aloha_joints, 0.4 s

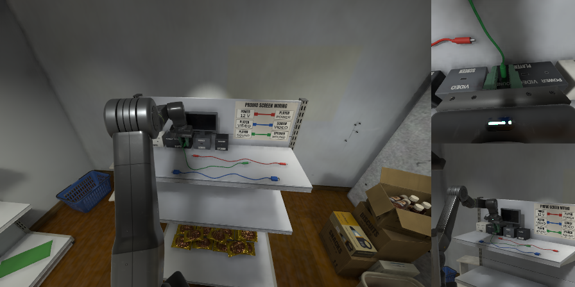R joints 34 47 53 -4 66 15, 586 -445 48, 17 -19 -97, 74 67 0, 23. Torso joints 480. Base. Camera -101 -62 524, 63 -57 -53, -67 -74 0
[0.588, 0.818, 0.923, -0.065, 1.148, 0.263, 0.21, 0.480, 0.000, 0.000, 0.000]

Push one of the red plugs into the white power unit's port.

[0.588, 0.803, 0.900, -0.066, 1.187, 0.233, 0.21, 0.480, 0.000, 0.000, 0.000]
